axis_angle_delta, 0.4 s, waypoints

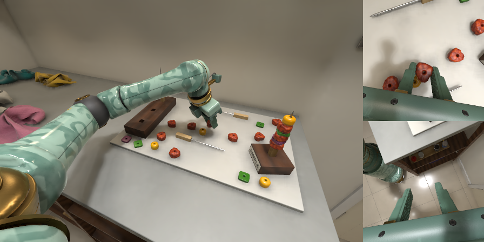R 545 -325 248, -4 42 -90, 100 8 0, 44. L 609 248 66, 40 -16 -90, -36 -93 0, 28. Base. Head 38 37. Camera 190 54 405, 63 50 -60, 62 -79 0

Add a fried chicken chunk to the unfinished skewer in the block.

right position: 0.0 0.0 0.0
left position: 0.0 12.3 8.5; rotation: 0.00 0.01 1.00 25.2; gripper: 2.5
base: 0.0 0.0 0.0
head: -0.1 0.0
